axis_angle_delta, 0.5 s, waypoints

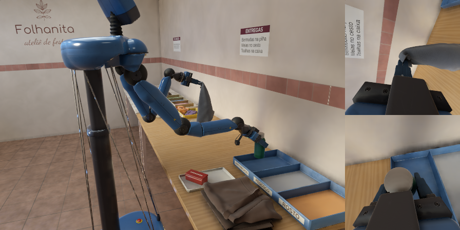R 790 -273 141, 76 -1 -64, -2 -100 -1, 63. L 584 162 457, 93 -11 -34, -35 -5 -94, 2. Base. Camera -116 -1397 720, 29 92 -28, 95 -31 -4

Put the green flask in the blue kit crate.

right position: 1.0 0.2 -2.9; rotation: -0.98 0.16 -0.15 0.6; gripper: 5.4
left position: -0.1 0.0 0.0; rotation: -0.50 -0.87 -0.01 0.2; gripper: 0.0
base: 0.0 0.0 0.0
